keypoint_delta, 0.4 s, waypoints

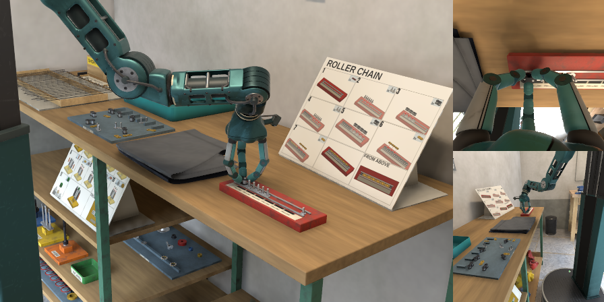R 56 509 1286, 0 100 0, 15 0 -99, 15, tips 0 -15 152, 13 8 152, -14 8 152. Base. Camera 551, 1 33 94, 100 -3 0

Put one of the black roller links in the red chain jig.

R502501502503501485498501515t500502499i497500499m503497498 B500500500
